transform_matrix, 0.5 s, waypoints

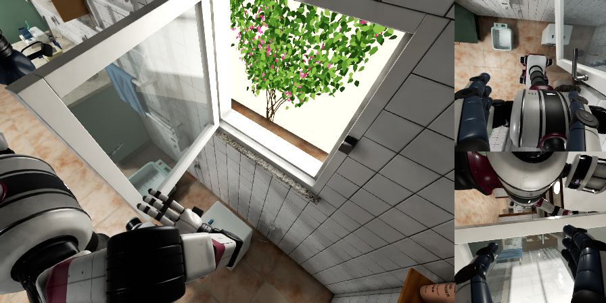R 294 -232 1277, -26 96 12, 3 -12 99, 110, tips 0 -65 145, 23 62 147, 0 63 147, -23 62 147. L 273 99 1484, 0 0 -100, 0 -100 0, 126, tips 0 76 145, 23 -74 147, 0 -74 147, -23 -74 147. Camera 272 -551 1871, 42 40 -81, 66 -75 -2
right matrix: -0.964 0.028 -0.264 0.294 -0.265 -0.116 0.957 -0.232 -0.003 0.993 0.120 1.277; gripper: 0.110; thumb: 0.000 -0.065 0.145; index: 0.023 0.062 0.147; middle: 0.000 0.063 0.147; ring: -0.023 0.062 0.147
left matrix: 1.000 0.001 0.001 0.273 0.001 -1.000 -0.001 0.099 0.001 0.001 -1.000 1.484; gripper: 0.126; thumb: 0.000 0.076 0.145; index: 0.023 -0.074 0.147; middle: 0.000 -0.074 0.147; ring: -0.023 -0.074 0.147

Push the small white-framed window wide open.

done
